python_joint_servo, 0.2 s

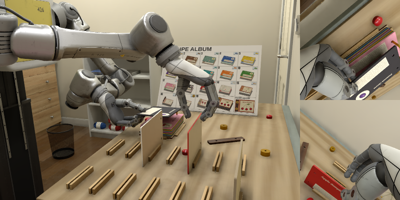R joints 67 46 -70 93 45 -64 63, 772 -160 987, 1 0 -100, 100 9 1, 24, tips 15 30 134, 25 71 135, 6 71 135, -11 72 131. L joints 36 17 -79 111 -18 -98 -94, 558 -15 926, 100 0 3, -3 -3 100, 0, tips 17 -42 133, 25 -57 135, 6 -56 134, -11 -53 132. Torso joints 772. Base. Camera 912 -821 1198, -36 90 -25, 93 36 -4
right.servo_j([1.161, 0.803, -1.215, 1.620, 0.793, -1.118, 1.106])
right.gripper.move(0.024)
right.move_thumb(0.015, 0.030, 0.134)
right.move_index(0.025, 0.071, 0.135)
right.move_middle(0.006, 0.071, 0.135)
right.move_ring(-0.011, 0.072, 0.131)
left.servo_j([0.636, 0.289, -1.381, 1.933, -0.306, -1.714, -1.637])
left.gripper.move(0.000)
left.move_thumb(0.017, -0.042, 0.133)
left.move_index(0.025, -0.057, 0.135)
left.move_middle(0.006, -0.056, 0.134)
left.move_ring(-0.011, -0.053, 0.132)
torso.move(0.772)
base.move(0.000, 0.000, 0.000)

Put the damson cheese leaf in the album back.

right.servo_j([1.136, 0.777, -1.231, 1.590, 0.762, -1.104, 1.117])
right.move_thumb(0.015, 0.031, 0.134)
left.servo_j([0.637, 0.310, -1.389, 1.943, -0.306, -1.728, -1.654])
left.move_thumb(0.017, -0.055, 0.129)
left.move_index(0.023, -0.048, 0.131)
left.move_middle(0.006, -0.055, 0.133)
left.move_ring(-0.011, -0.051, 0.131)
